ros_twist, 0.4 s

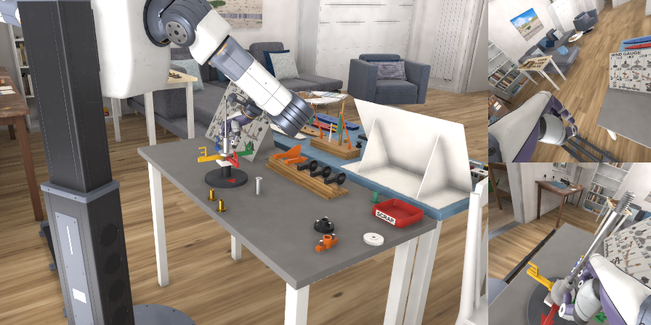R 442 -105 139, -27 16 -95, 49 87 1, 14, tips 16 25 107, 18 63 109, 6 45 63, -11 42 56, -22 42 51. L 419 402 513, 5 -13 -99, -94 -35 0, 0, tips 15 -38 125, 16 -56 126, 6 -44 74, -10 -40 66, -22 -39 59. Base. Camera -752 -812 598, 82 44 -36, 47 -88 0

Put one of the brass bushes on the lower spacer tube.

right_twist: {linear: {x: 0.001, y: 0.002, z: 0.001}, angular: {x: 0.00, y: 0.00, z: 0.00}}
right_gripper: {position: 0.024}
right_thumb: {thumb_x: 0.001, thumb_y: -0.006, thumb_z: -0.002}
right_index: {index_x: -0.002, index_y: 0.027, index_z: -0.002}
right_middle: {middle_x: 0.000, middle_y: -0.001, middle_z: 0.023}
right_ring: {ring_x: 0.001, ring_y: -0.007, ring_z: 0.015}
right_little: {little_x: 0.000, little_y: -0.004, little_z: 0.011}
left_twist: {linear: {x: 0.000, y: 0.000, z: 0.000}, angular: {x: 0.00, y: 0.00, z: 0.00}}
left_gripper: {position: 0.000}
left_thumb: {thumb_x: 0.000, thumb_y: 0.000, thumb_z: 0.000}
left_index: {index_x: 0.000, index_y: 0.000, index_z: 0.000}
left_middle: {middle_x: 0.000, middle_y: 0.000, middle_z: 0.000}
left_ring: {ring_x: 0.000, ring_y: 0.000, ring_z: 0.000}
left_little: {little_x: 0.000, little_y: 0.000, little_z: 0.000}
cmd_vel: {linear: {x: 0.000, y: 0.000}, angular: {z: 0.000}}
